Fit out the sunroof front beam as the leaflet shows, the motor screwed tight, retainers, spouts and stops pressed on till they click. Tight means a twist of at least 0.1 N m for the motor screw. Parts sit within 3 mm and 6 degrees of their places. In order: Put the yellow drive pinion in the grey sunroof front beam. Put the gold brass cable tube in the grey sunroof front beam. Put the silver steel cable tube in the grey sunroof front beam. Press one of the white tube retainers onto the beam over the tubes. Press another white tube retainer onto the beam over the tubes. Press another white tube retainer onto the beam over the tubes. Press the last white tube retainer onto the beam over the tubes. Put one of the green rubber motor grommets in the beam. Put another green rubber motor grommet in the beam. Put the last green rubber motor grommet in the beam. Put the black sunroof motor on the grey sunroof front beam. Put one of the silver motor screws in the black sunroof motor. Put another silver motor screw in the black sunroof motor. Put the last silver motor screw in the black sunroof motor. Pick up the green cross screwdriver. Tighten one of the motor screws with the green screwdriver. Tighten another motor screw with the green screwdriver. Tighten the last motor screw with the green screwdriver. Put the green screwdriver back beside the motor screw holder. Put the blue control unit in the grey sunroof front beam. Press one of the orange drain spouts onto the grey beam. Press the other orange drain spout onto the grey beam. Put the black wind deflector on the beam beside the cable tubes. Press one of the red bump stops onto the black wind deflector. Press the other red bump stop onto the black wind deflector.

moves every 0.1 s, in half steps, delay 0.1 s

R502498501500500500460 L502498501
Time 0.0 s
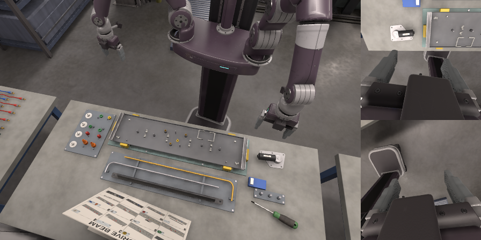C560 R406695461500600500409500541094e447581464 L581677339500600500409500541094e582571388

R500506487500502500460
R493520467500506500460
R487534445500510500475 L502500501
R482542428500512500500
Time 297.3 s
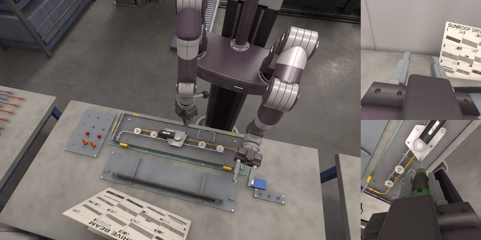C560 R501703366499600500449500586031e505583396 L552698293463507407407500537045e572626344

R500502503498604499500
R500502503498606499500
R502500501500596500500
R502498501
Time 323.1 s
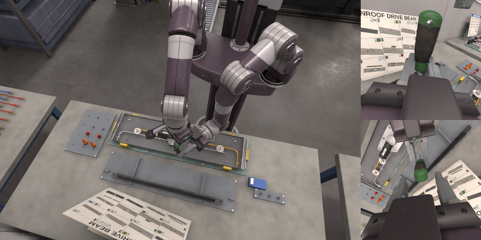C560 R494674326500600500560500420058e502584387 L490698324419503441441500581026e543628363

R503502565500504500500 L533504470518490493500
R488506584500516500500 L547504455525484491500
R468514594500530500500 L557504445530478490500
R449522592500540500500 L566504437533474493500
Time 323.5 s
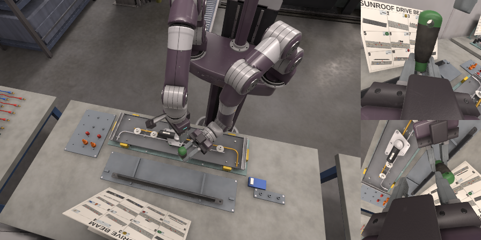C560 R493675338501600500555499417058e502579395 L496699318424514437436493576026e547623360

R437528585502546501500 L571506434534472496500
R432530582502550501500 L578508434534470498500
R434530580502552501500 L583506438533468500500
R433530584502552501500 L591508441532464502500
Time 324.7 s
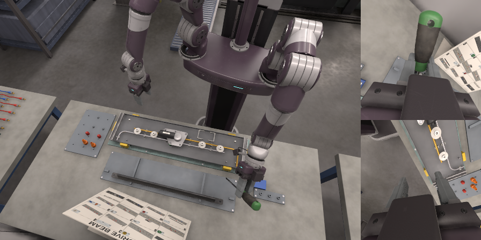C560 R451695393501600499447499415058e478578416 L556706283476565428411456490026e576603344

R448532594503552502500 L607518486530456510500
R450532595502552501500 L604520492530456510500
R451530596502552501500 L602520498528456509500
R454530596503550502500 L595522505530458508500
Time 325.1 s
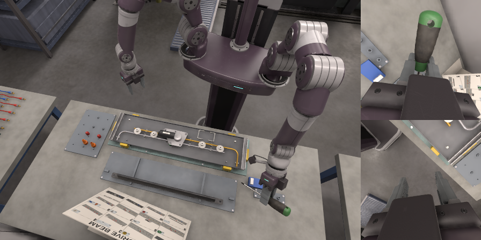C560 R439703413501600499418500442058e467583425 L579711280491579440425455452026e587601341

R458530594503548502500 L584522509530462508500
R464524576503540502500 L555520510525474504500
R473516558503530502500 L530516508519488502500
R478514549503526502500 L518514506517494501500
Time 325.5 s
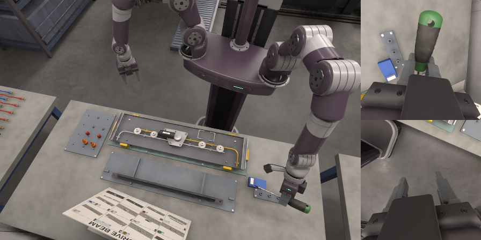C560 R430709432500600499404500474058e459589436 L596716281501590457444465425026e595603338

R479514550502526501500 L517514508517494501500
R476516557502528501500 L509516512522496501500
R473518565502532501500 L505518516530498500500
R477516556502528501500 L505516516534498501500
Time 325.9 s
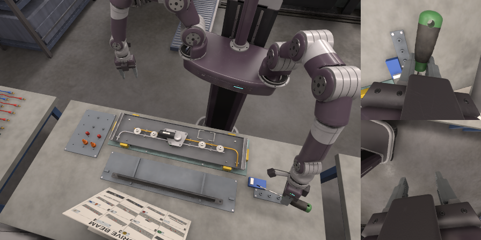C560 R425713443500600500400500494058e455593443 L598720283501596471447476419026e597605335

R485512539502520501500 L503514515534500501500
R490506523502512501500 L502508494528500499500
L503500470520500500500
L504514445510500500500
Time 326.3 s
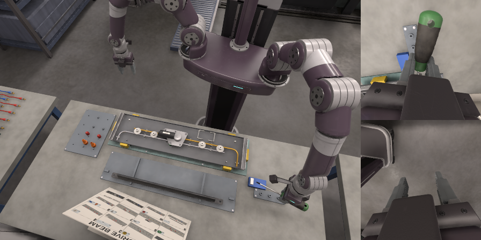C560 R421716452500600500401500510058e452596448 L599723284501600496448496415026e597611330

L505536431503500500500
L503564450
R503498502 L502588481
L501590498
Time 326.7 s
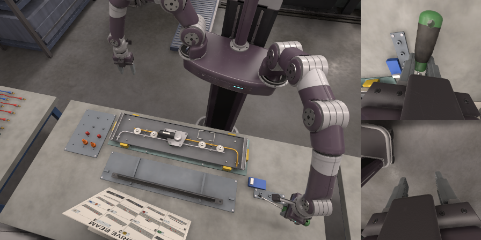C560 R420716452500600500401500511058e452596448 L599731272500600502448502415026e598628323

Re501500498 L502578501e500554480
L500558503
L501542506
L502522501
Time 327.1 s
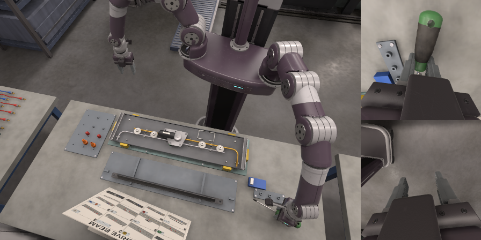C560 R421715452499600500401499511058e452596449 L599748272500600501448501415026e598642320

hold
hold
hold
hold
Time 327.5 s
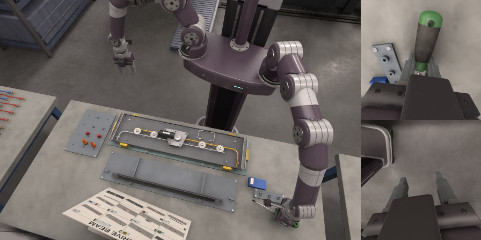C560 R421716452500600500401499511058e452596449 L599751272500600500448501415026e598644320

L500502503
L500506503
L500508500
L500508500
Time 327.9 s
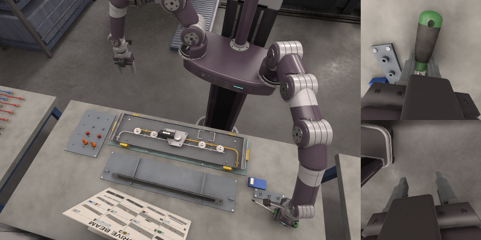C560 R421716452500600500401499511058e452596448 L599752272500600501448501415026e598645320

L502510501
L502510501
L502508501
L502508501
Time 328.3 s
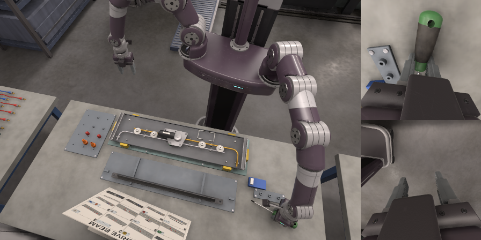C560 R421716452500600500401499511058e452596449 L599754272501600501448501415026e598648320

L502498501
hold
hold
hold
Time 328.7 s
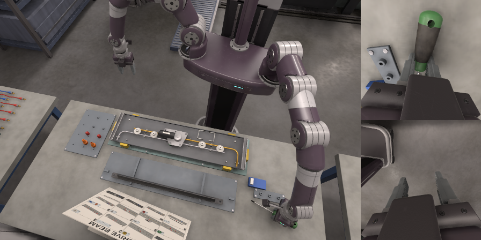C560 R421716452500600501401500511058e452596448 L599754271501600500448501415026e598648320

hold
hold
L500498503500500500515
hold
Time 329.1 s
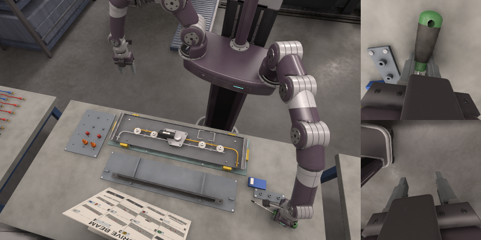C560 R421716452500600500401499511058e452596448 L599754272501600500448501415026e598648320

hold
hold
L502488501
L502460501
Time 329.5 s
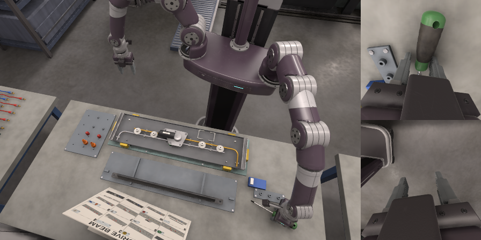C560 R421716452500600500401499511058e452596448 L599754272501600501448501415041e597648320

L502430501499502502500
L500406503
L497398513502512501540
L485410539503538500540
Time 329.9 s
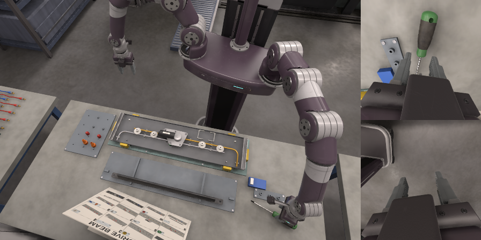C560 R421716452500600501401499511058e452596449 L599738272500600499446499416043e598634320

L475434562503564500536
L467464576502582501500
L464488586502590501500
L465496589503592500500
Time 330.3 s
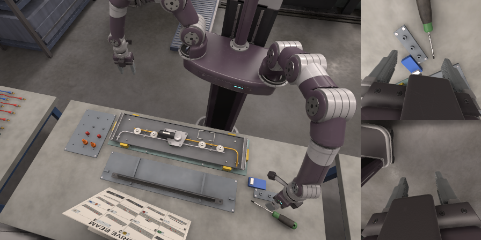C560 R421716452500600500401499511058e452596448 L593727286500600499412500453094e594614325

L465498584503588500500
L470504575502576501500
L478510559503558502500
L489518534502534501500
